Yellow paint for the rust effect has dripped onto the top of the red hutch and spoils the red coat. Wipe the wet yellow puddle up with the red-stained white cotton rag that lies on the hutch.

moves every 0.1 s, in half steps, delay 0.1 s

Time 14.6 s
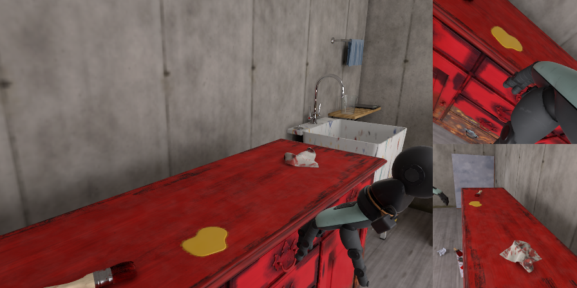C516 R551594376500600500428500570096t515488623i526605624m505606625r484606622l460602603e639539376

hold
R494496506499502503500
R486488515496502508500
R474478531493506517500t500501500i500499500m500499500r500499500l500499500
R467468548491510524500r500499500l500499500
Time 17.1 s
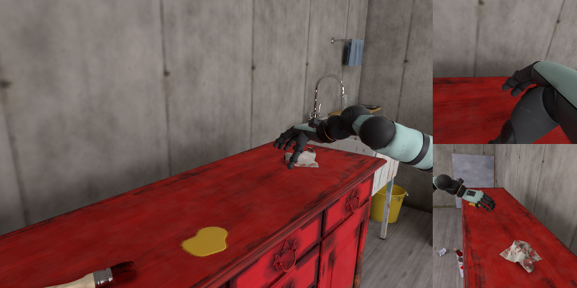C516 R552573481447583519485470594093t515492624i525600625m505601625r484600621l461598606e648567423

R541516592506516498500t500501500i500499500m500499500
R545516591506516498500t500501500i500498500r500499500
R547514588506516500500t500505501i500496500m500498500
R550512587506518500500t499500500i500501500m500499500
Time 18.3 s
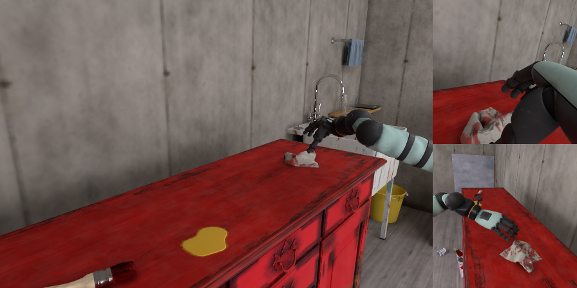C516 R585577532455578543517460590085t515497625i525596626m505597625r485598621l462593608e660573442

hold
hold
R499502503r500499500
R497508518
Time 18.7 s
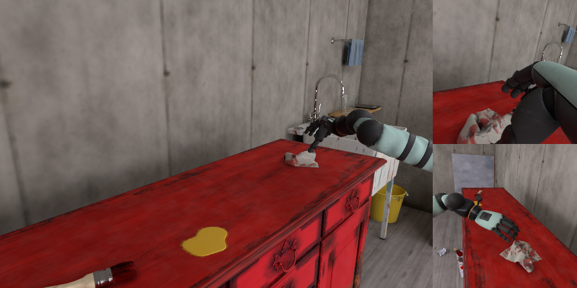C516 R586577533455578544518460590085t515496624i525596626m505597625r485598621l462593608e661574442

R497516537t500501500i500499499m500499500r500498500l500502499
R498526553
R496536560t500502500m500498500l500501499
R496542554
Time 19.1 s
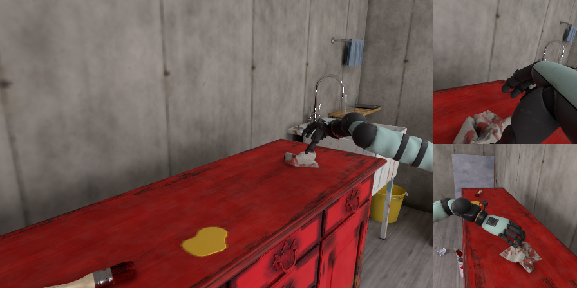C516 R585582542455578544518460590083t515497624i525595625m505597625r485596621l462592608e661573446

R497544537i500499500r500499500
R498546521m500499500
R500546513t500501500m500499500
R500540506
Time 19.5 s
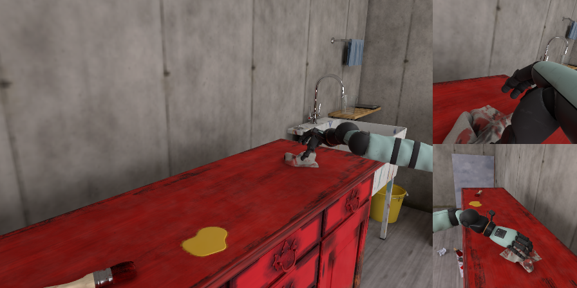C516 R584592549455578544518460590081t515499624i525595625m505595625r485595621l463590609e662572450

R501534502
R499520498
R501518497t498498500
Rt496497500
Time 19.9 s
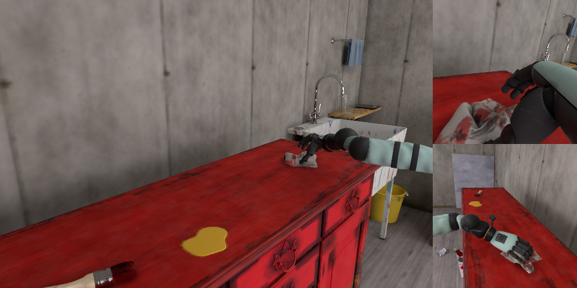C516 R584595550454578543518461590077t518502624i525594625m505595625r485595621l463590609e663572450

Rt496496500
Rt496502500i500496500m500498500r500497500l500498501
R502508499t497505500i499493501m500495500r501494500l501495501
R502502499i499493501m500495500
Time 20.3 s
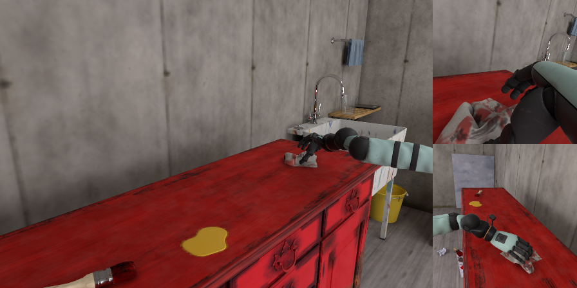C516 R584596550454578542518461591075t518503624i525592625m505594625r485593621l463589609e663572450

R501500502t497505500i499494500m500495500r501494500l501495500
Rt498504500i500496500m500495500r501494500l501496500
Rt499504500i500496500m500495500l501496500
R501502497502500499500t500504500i500495500m500495500r500495500l501496500
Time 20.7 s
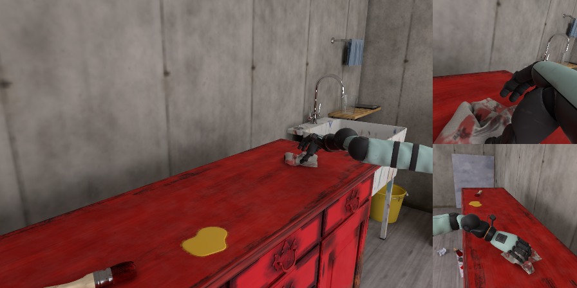C516 R584596550455578543518460590062t515509624i524585625m505587625r486586621l465582610e662572450

Rt500504500i500495500m500495500r500495500l501496500
R500502500t500504500i500495500m500495500r500495500l501496500
Rt500504500i500495500m500495500r500495500l501496500
Rt500504500i500495500m500495500r500495500l501496500
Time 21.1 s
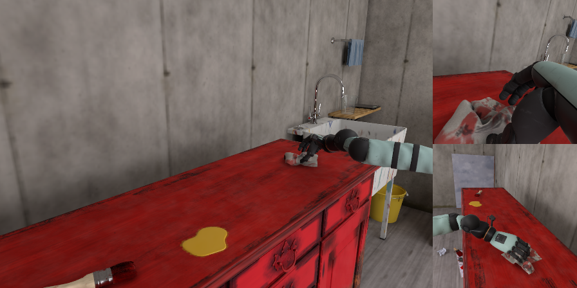C516 R584596550455578544518460590051t515513624i523579625m505581625r486580621l466577610e663572450

R500502500t500504500i500495500m500495500r500495500l501496500
Rt500504500i500495500m500495500r500495500l501496500
R500502500t500504500i500495500m500495500r500496500l501496500
R500502500t500504500i500495500m500495500r500496500l501496500
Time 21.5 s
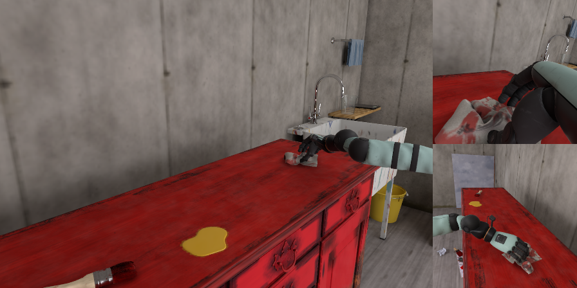C516 R584596550455578544518460590041t515518624i523573625m505575625r487574621l467572610e663572450

R500504500t500504500i500495500m500495500r500496500l501496500
Rt500505500i499495500m500495500r500496500l501495500
R500502500t499505500i499495500m500495500r500496500l501495500
Rt499505500i499495500m500495500r500496500l501494500
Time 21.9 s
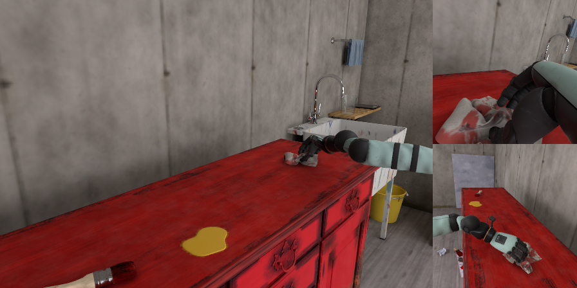C516 R584597550455578544518460590029t516523624i522566626m505568625r487569621l468567610e663572450

R500502500t500505500i499494500m500495500r500496500l501494500
R500502500t500505500i499494500m500495500r500496500l501494500
R500502500t500505500i499494500m500495500r500496500l501494500
R500502500t500505500i499494500m500495500r500496500l501494500
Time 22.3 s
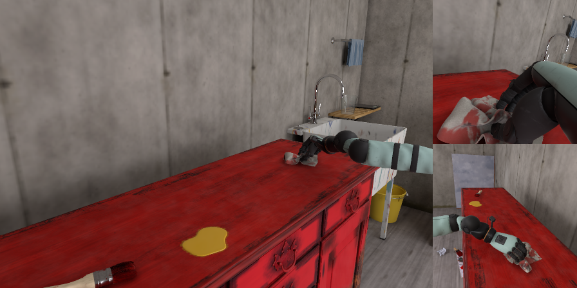C516 R584597550455578544518460590017t515529625i522559626m505562625r488564621l469560610e663572450

R500502500t500505500i499494500m500495500r500496500l501494500
R500502500t500505500i499494500m500495500r500496500l501494500
R500502500t500506500i499493499m500495500r500496500l501493499
R500502500t500506500i499493498m500495500r500496500
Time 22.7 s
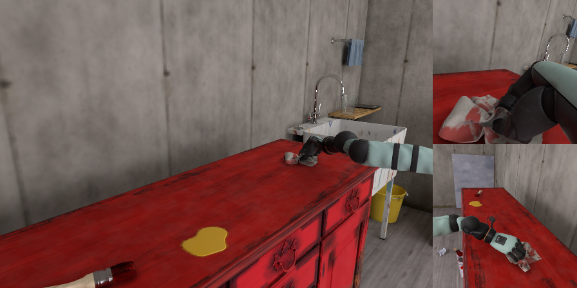C516 R584598550455578544518460590005t515534625i521553626m505556626r488559621l471552610e663572450

Rt500506500m500494500r500496500
Rt500508499m500494499r500496500l500499500
Rt500504499m500493499r500495500
Rt502521493i499490496m500494497r501493500
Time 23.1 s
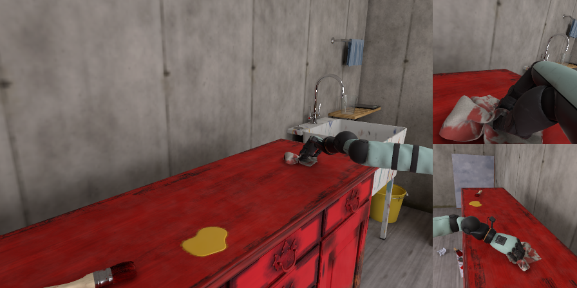C516 R584598550455578544518460590001t514536626i521551626m505552626r489555622l472548609e663572450

Rt505537483i498481491m500490494r501492500
R499492498500498500500t507549471i498474486m500487491
R499476498501496497500t507547472r501492496
R500454500503492497500r501493496
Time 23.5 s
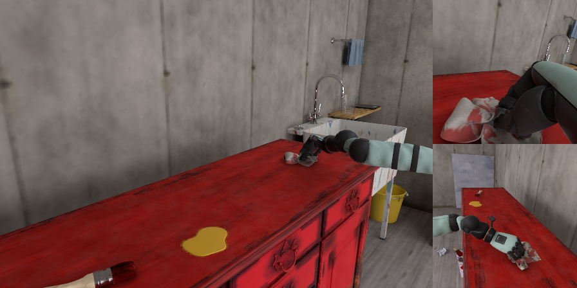C516 R584596549455578544517459590000t514538625i521551626m505552626r489548622l472548609e663572450

R500434500505490496500
R496428493506488494500r500498499
R486428481506486494500m500485492
R479436467506486494500
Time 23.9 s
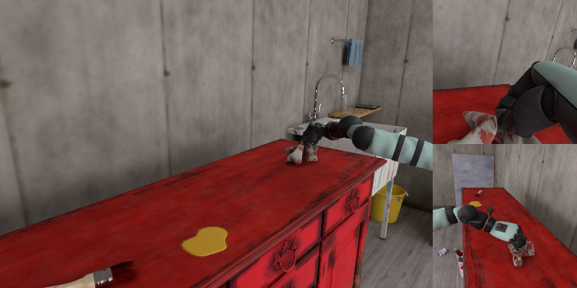C516 R583582548455578543507455589000t513538625i521551626m505552626r490543619l472548609e663573450

R470450453506486494500
R468464451505486496500
R476478464503490497500
R487490479
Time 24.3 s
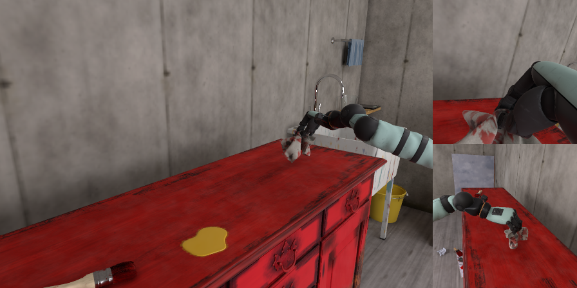C516 R577572539453578542497451587000t513539625i521551626m505552626r490543619l472548609e661572447

R493496490502498499500
hold
hold
hold
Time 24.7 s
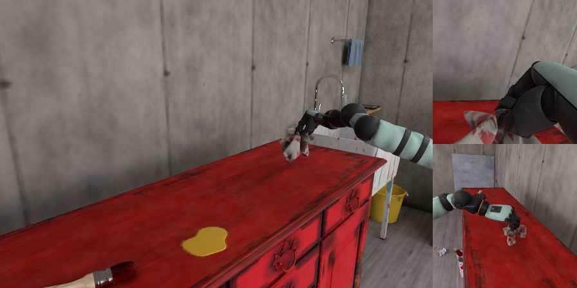C516 R576571537453578542495450587000t513539625i521551626m505552626r490543619l472548609e661572446

hold
hold
B501503500
B503512500
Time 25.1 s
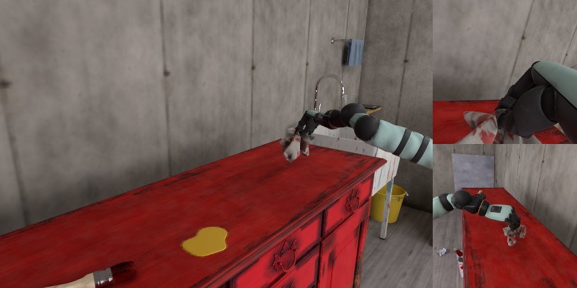C516 R576571537453578542495450587000t513539625i521551626m505552626r490543619l472548609e661572446

B506526500
B510540500
B513549500
B514555500
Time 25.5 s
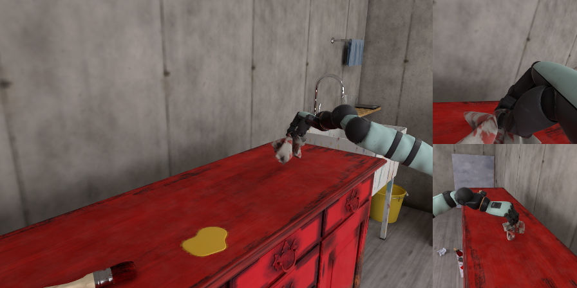C516 R564571530453578542495451587000t513539625i521551626m505552626r490543619l472548609e652572441

B514556500
B513552500
R501500502 B512545500
B509534500
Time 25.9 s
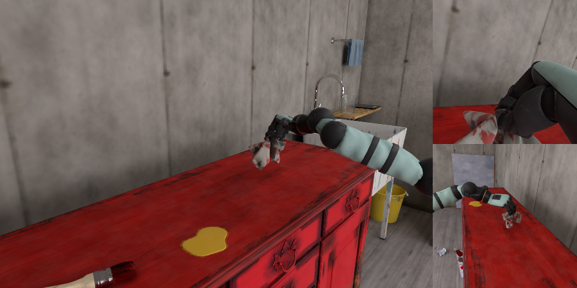C516 R543571517453578542495450587000t513539625i521551626m505552626r490543619l472548609e630572428

B505521500
B502508500
hold
hold
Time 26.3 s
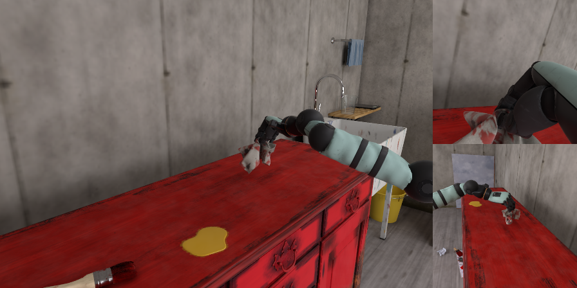C516 R536571513453578542495450587000t513539625i521551626m505552626r490543619l472548609e621572422

hold
hold
hold
hold
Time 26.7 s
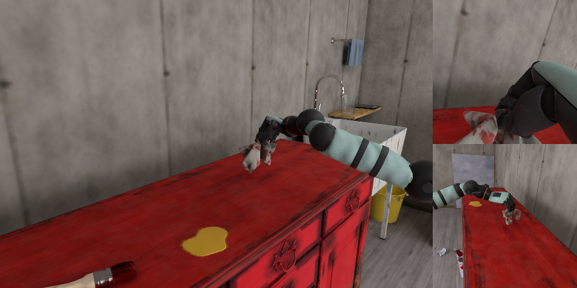C516 R536571513453578542495450587000t513539625i521551626m505552626r490543619l472548609e621572422

R491500480500496500500
R482500455500492500500
R474498431500488500500
R467498414500486500500
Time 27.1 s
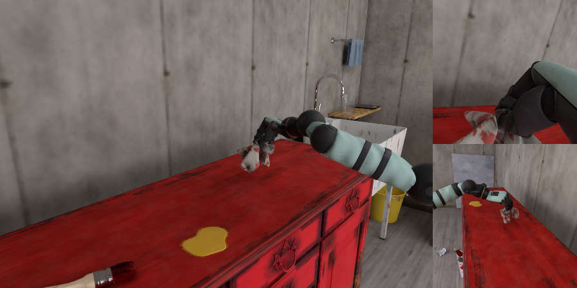C516 R533571506451578540491450586000t513539625i521551626m505552626r490543619l472548609e621573420

R462498405500484500500
R461498403500482500500
R464500404500482500500
R462498405500482500500
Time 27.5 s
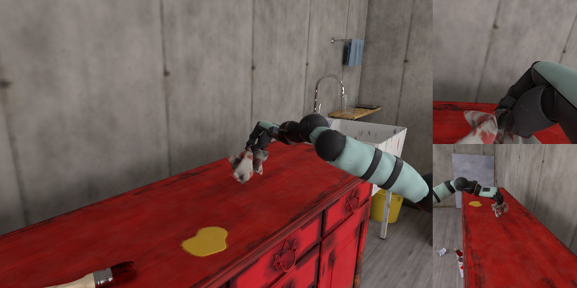C516 R525571485447578534481450585000t513539625i521551626m505552626r490543619l472548609e622575412

R460498406500482500500
R461498403500482500500
R463498403497482499500
R461498403497482499500
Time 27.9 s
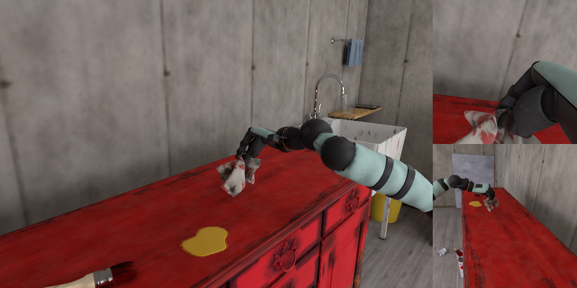C516 R516570463443578526469450581000t513539625i521551626m505552626r490543619l472548609e621576404

R459498404500482500500
R462498405500482500500
R462496405500482500500
R462496405500484500500
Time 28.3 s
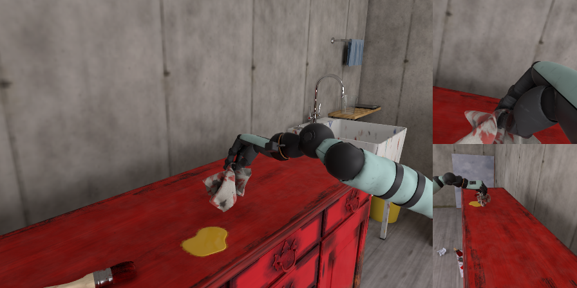C516 R507570441440578518459451576000t513539625i521551626m505552626r490543619l472548609e619576397

R461498403500484500500
R461500403498482501500
R462500405498480501500
R463504409500482500500
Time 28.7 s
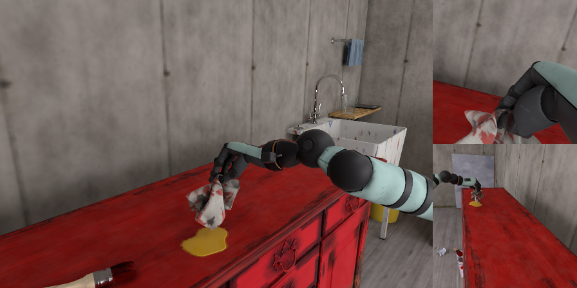C516 R498569420438578510449451571000t513539625i521551626m505552626r490543619l472548609e617574390

R471526427500486500500
R480550450500490500500
R491566478
R498570492
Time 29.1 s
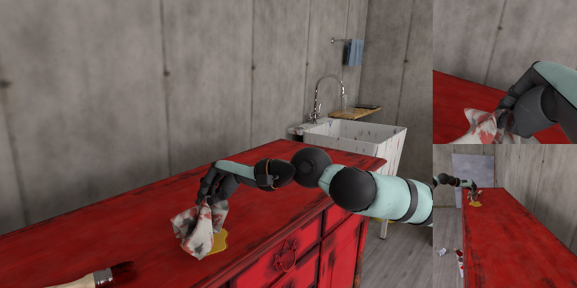C516 R492577405438578505443451565000t513539625i521551626m505552626r490543619l472548609e616573386

R501564502
R501550502
R500544500
R500544500
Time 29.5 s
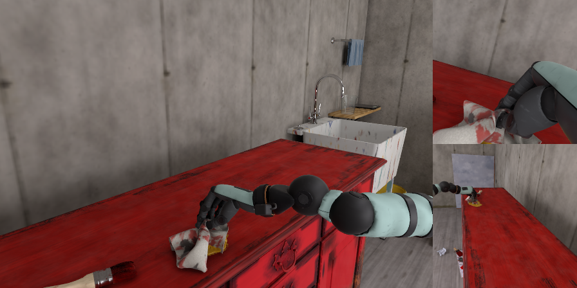C516 R492590405438578504443451565000t513539625i521551626m505552626r490543619l472548609e619575387

R500540500
R500532500
R500520500
hold
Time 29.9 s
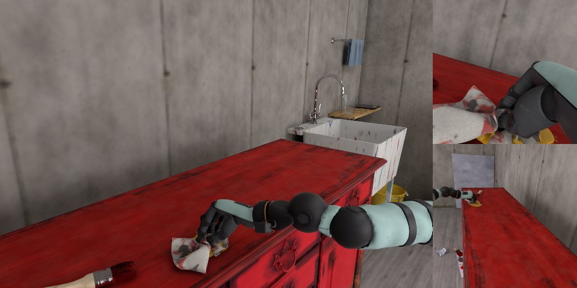C516 R492598405437578504443450565000t513539625i521551626m505552626r490543619l472548609e620576387

R502506499500500500500
hold
hold
R502506499
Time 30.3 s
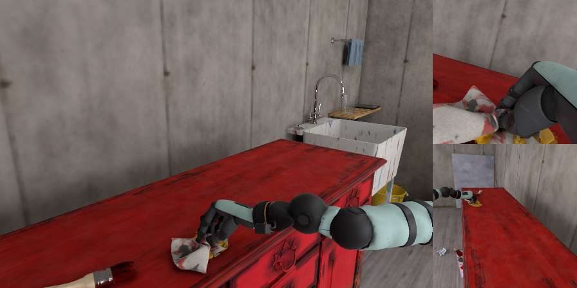C516 R492598405437578505443450565000t513539625i521551626m505552626r490543619l472548609e621576387

R508506498
R509506495499502498500
R500506500
R487506506500502500500r500499500
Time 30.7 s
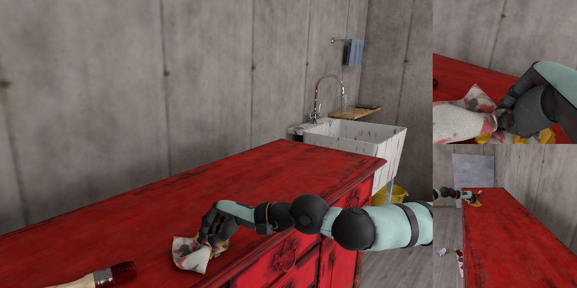C516 R492598405437578505443450566000t513539625i521551626m505553626r489544619l472548609e621576387

R486504517500502500500
R495504525498502501500
R506506527498504501500
R516506524
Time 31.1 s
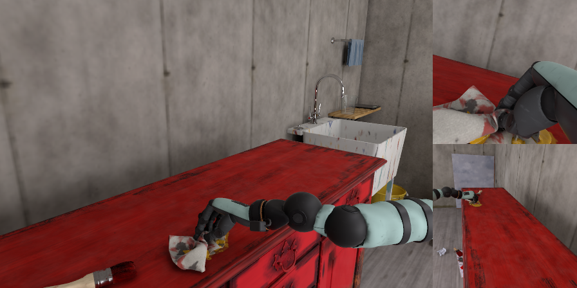C516 R490598408437577506445450567000t513539625i521551626m505552626r490543619l472548609e619575388

R524506516499502498500
R530506507r500499500
R525506492499502498500t509545473
R520506483500504500500
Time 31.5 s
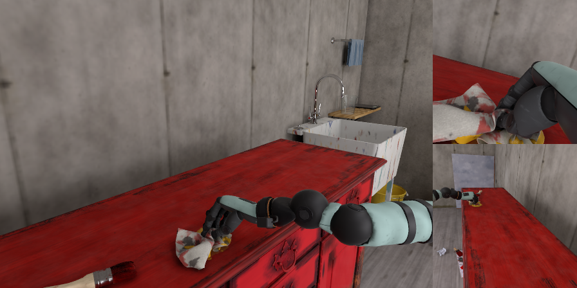C516 R495598411437578507446451568000t513539625i521551626m505553626r489544620l472548609e622577389

R505506477
R491504480499502498500
R479504488499502498500
R477504499
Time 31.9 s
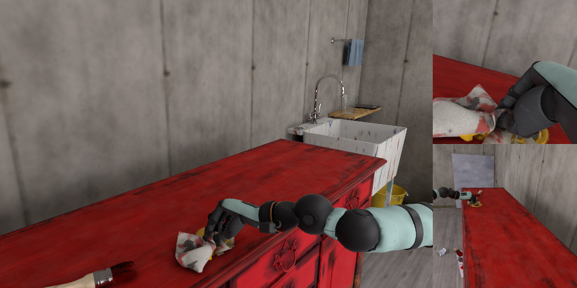C516 R495598407438578508447451569000t513539625i521551626m505553626r490543620l472548609e622577387

R479504513500502500500
R484504522500504500500
R494504527
R503504529499502498500
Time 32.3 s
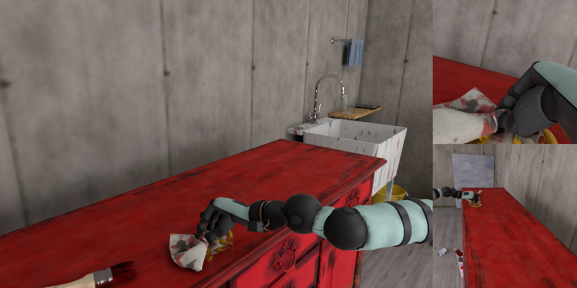C516 R491598410438578509449450570000t513539625i521551626m505553626r490542619l472548609e617574387

R511504528499502498500
R516504524500502500500
R524504518500502500500
R528504510500504500500
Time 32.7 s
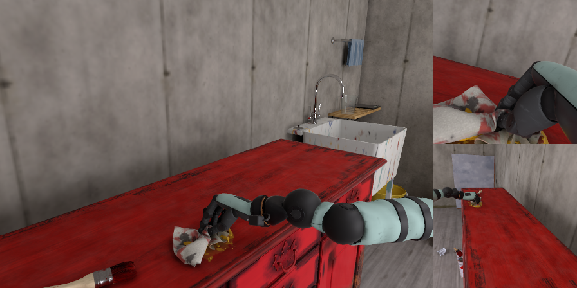C516 R493598415438578510449451571000t513539625i521551626m505553626r490542619l472548609e619575389

R529504499
R526506490
R517504482499502498500
R507504477499504498500r500498499
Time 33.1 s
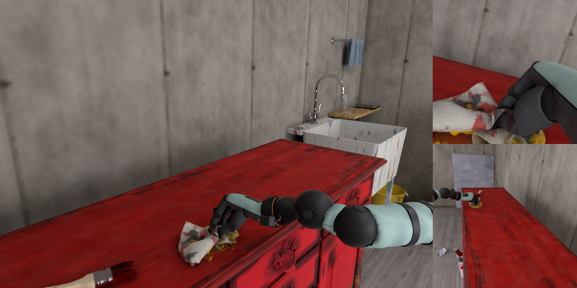C516 R499598414438578511451450571000t513539625i521551626m505553626r490544620l472548609e623578389

R495504477
R484504484500502500500
R478504496500502500500
R479504507
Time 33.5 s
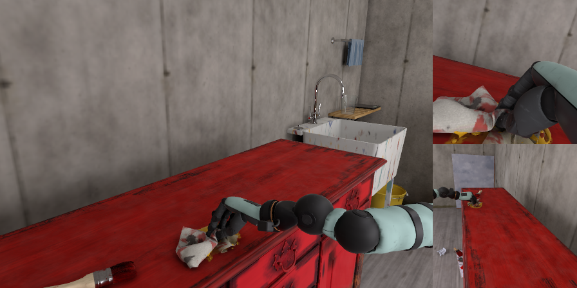C516 R497598410438578513452450572000t513539625i521551626m505553626r490542619l472548609e621576386

R487504519499502498500
R496504526497504499500
R502504527
R505504522500502500500
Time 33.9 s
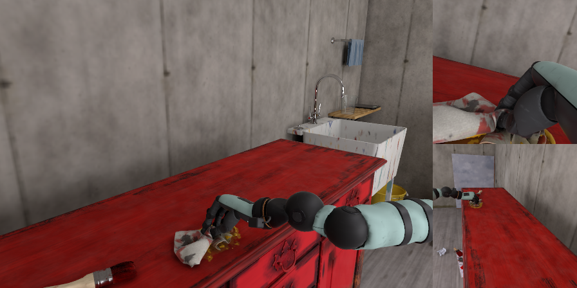C516 R494598414439578513453451574000t513539625i521551626m505553626r490541619l472548609e618574387

R505504522
R505504523500502500500
R507504523
R506504519500502500500
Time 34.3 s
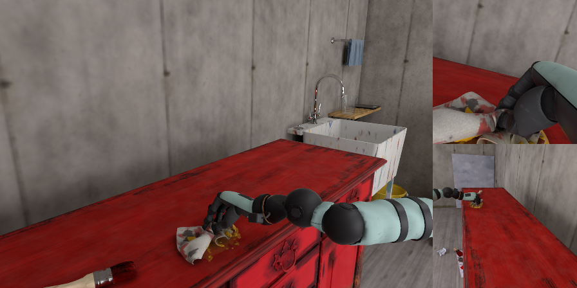C516 R495598419439578514454451574000t513539625i521551626m505553626r490542619l472548609e619575389

R505504522
R505504522500502500500
R507504523
R507504521500502500500
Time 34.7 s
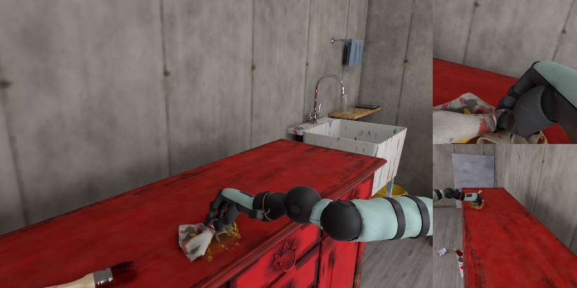C516 R496598423439578515455451575000t513539625i521551626m505553626r490542619l472548609e619575390

R505504522
R505504522499502498500
R507504523
R507504521500502500500
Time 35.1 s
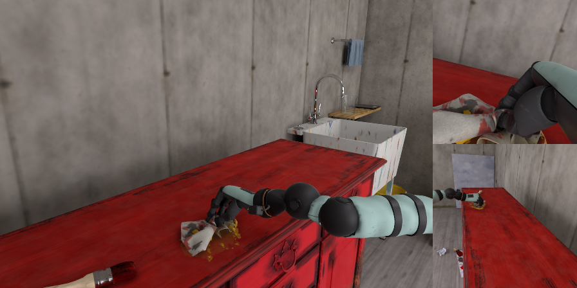C516 R497598427440578516456451575000t513539625i521551626m505553626r490542619l472548609e620576392

R505504522
R505504522500502500500
R507504523
R507504521500502500500
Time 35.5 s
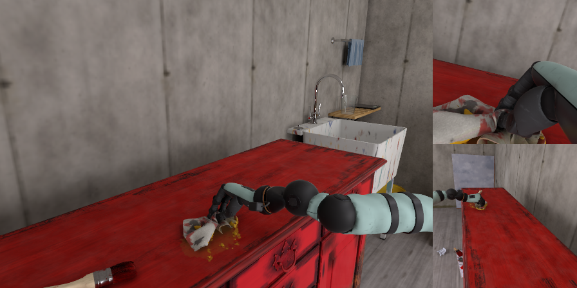C516 R498598432439578517457451575000t513539625i521551626m505553626r490542619l472548609e620576393

R507504521
R505504522500502500500
R505504523
R505504522499502498500
